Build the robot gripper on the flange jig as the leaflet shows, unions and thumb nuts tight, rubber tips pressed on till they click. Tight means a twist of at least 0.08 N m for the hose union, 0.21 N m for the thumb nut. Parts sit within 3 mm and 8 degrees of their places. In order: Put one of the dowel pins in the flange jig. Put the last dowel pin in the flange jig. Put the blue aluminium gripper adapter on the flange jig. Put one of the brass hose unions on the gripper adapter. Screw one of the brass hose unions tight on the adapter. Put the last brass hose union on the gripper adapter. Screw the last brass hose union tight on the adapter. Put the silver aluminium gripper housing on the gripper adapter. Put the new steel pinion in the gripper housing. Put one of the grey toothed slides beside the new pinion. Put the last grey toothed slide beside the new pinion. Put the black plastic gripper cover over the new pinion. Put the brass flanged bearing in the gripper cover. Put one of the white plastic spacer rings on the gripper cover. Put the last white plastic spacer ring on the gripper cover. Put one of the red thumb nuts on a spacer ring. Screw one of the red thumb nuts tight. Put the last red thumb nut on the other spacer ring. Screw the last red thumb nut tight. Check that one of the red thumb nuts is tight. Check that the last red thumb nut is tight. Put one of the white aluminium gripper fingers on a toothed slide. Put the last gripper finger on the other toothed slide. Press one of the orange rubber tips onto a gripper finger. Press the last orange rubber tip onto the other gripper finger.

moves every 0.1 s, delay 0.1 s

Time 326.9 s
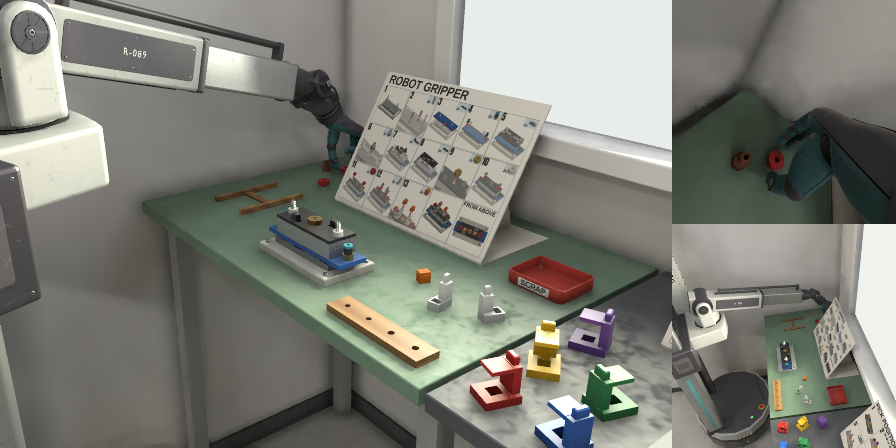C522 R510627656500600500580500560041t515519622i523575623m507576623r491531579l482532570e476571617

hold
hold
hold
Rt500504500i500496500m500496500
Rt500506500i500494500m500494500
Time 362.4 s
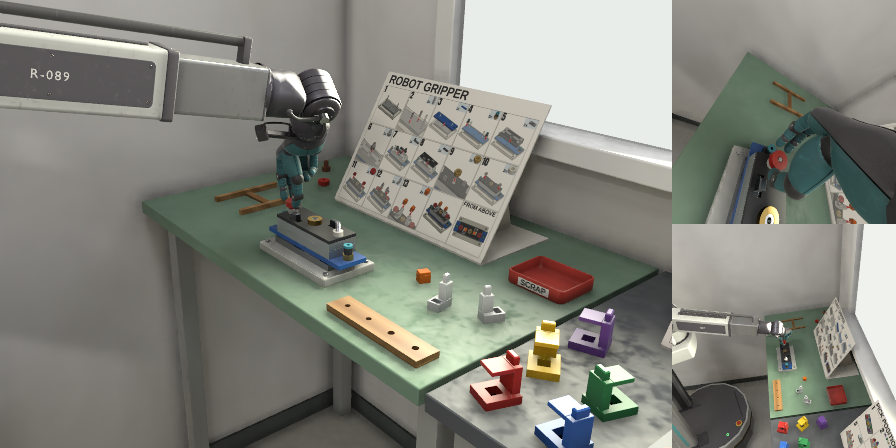C522 R483607545501600500450501587032t515524622i524571623m506571623r491531578l482532570e478552511

R502502500499441501500
R501503501499442501500
R501503501499446502500
R501502501499465502500
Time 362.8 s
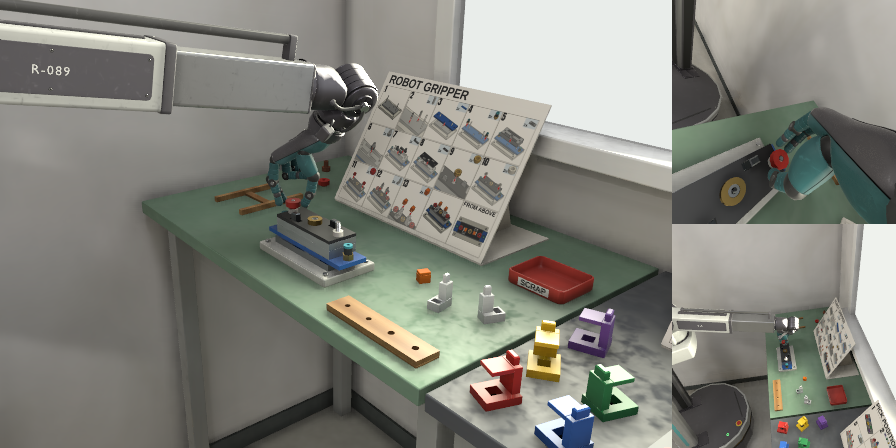C522 R483609545500600500401500514032t515524622i524571623m506571623r491531578l482532570e490554529

hold
hold
hold
R500500501500500500500t500503500i499498500m500496500
Rt500505500i499497500m500495500
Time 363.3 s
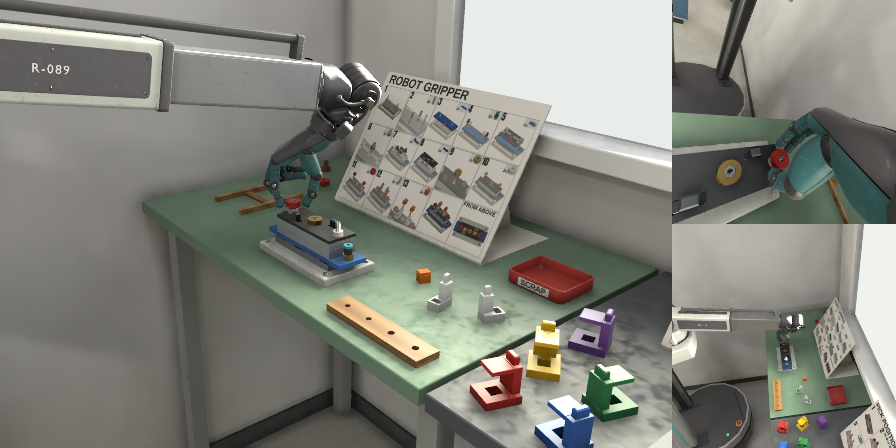C522 R483609545500600500400500509032t515524622i524571623m506571623r491531578l482532570e491554533

Ri500497500m500495500
R501500500500502500500t500504500i500497500m500496500
R501500500500508500500t500499500i500497500
R500500500500517500500i500497500m500499500
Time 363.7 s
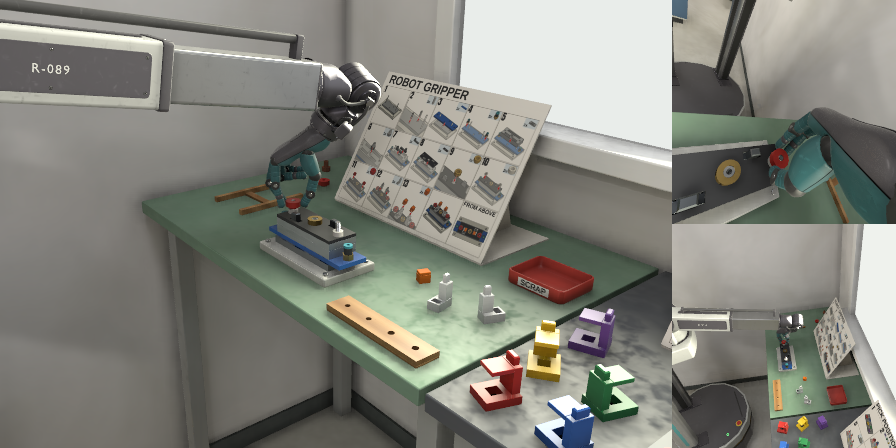C522 R483609545500600500401500512023t515528622i524567623m506566623r491531578l482532570e491554531

R500500500500534500500t501507498i500499499m500496498
R501501501500549500500t502518494i499494498m499491496r500499497l501500498
R501500500500556500500t503526490i498489497m499487495r500499496l502499496
R500500500501558500500t504525490i498489497r500499496
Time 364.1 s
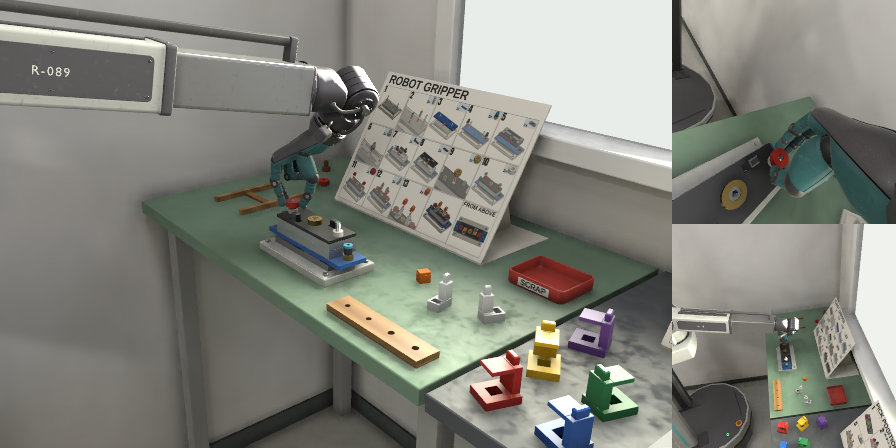C522 R484609545500600499429501570019t514530621i524565622m506563622r492531576l482532568e485554517

R499500500501558500500i498488497m500488495r500499496l502500496
R499500500501558499500i499489497m500489495r500499496l502500496
R499500500500557499500t504522491i499490498m500490496r500499496l501500496
R499500500500557499500t504520492i499492498m499491496r500499496l500499496
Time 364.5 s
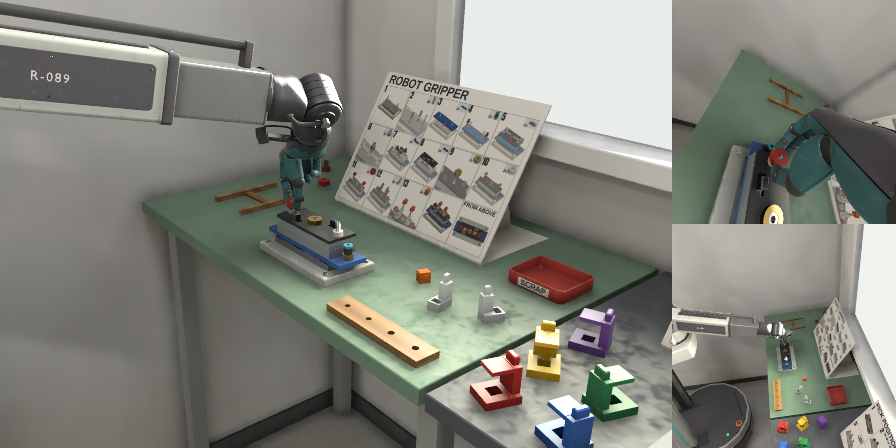C522 R484609545499600499495501600018t514530621i524564622m506563622r492530572l484531563e465553505

R499500501500554499500t504518493m499492497r500499496l500499496
R499500501500549499500t503517494i499493498r500499496l500500497
R499500501500548499500t503515495m500493497r500500496
R500500501500546499500r500500496l500501499
